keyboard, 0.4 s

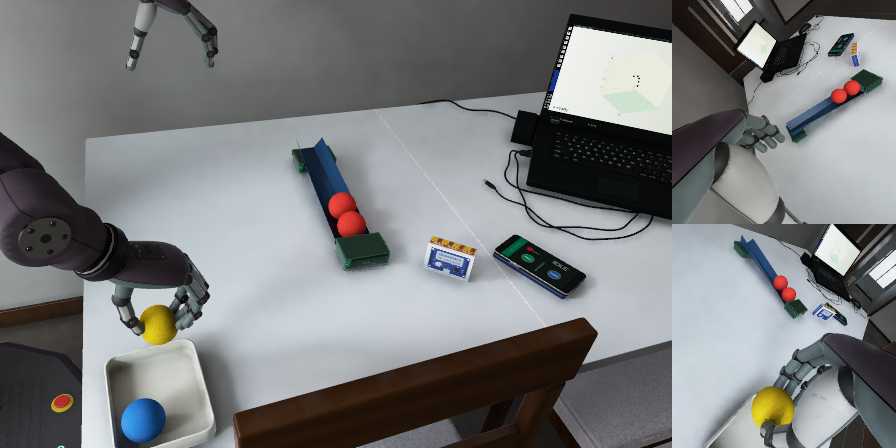R -200 583 507, -1 100 -1, 78 2 62, 36, tips 15 14 140, 21 64 140, 4 65 141, -12 59 136, -27 62 121. L -267 419 952, 0 100 0, -95 0 -32, 114, tips 15 24 137, 21 -109 141, 4 -109 141, -13 -110 136, -28 -111 118. Camera 689, 4 63 78, 100 -6 0

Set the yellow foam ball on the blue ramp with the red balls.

R> d2 r7 w5 x15 thumb 0 -1 0
